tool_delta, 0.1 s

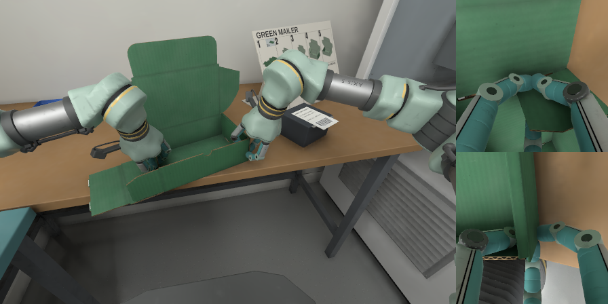R 52 367 461, -26 94 23, 95 29 -11, 7, tips 0 -12 143, 11 7 143, -8 6 142. L -198 384 434, -4 93 38, -82 -25 52, 0, tips 0 6 147, 4 -3 146, -11 -4 145. Base. Camera 401, 0 62 78, 100 0 0

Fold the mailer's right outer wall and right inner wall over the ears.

R468495496497503513493t500504498i492495496m504497498 L508506503504496513501t500486492i484510489m515506492 B500500500
